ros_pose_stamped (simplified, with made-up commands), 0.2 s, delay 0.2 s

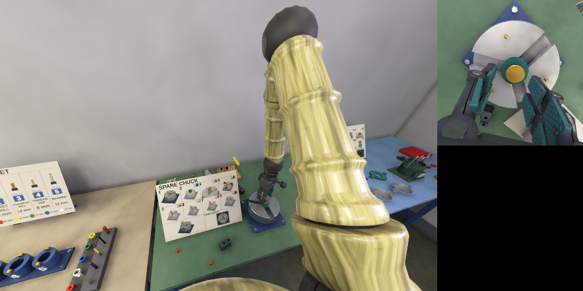R 499 -472 149, 0 0 -100, -35 94 0, 50. Base. Camera 130 -38 833, 76 -33 -57, -40 -92 0
pose: {position: {x: 0.4991, y: -0.4716, z: 0.1491}, orientation: {x: 0.179, y: -0.984, z: 0.000, w: 0.002}}
gripper: {position: 0.0503}
base: {forward: 0.0000, left: 0.0000, turn_left: 0.000}

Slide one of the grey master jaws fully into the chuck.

pose: {position: {x: 0.6131, y: -0.4690, z: 0.1694}, orientation: {x: 0.167, y: -0.986, z: 0.000, w: 0.002}}
